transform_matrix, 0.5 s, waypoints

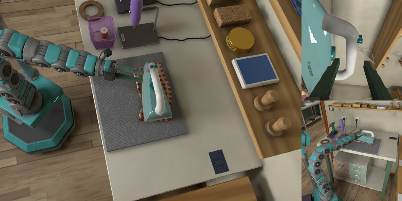R 623 229 1041, 95 32 3, -4 3 100, 50. Camera 823 -216 1976, -11 37 -92, 86 51 10
matrix: -0.314 -0.038 0.949 0.623 0.948 0.031 0.315 0.229 -0.041 0.999 0.026 1.041; gripper: 0.050

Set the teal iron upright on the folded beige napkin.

matrix: -0.312 -0.032 0.950 0.570 0.949 0.031 0.313 0.211 -0.040 0.999 0.021 1.042
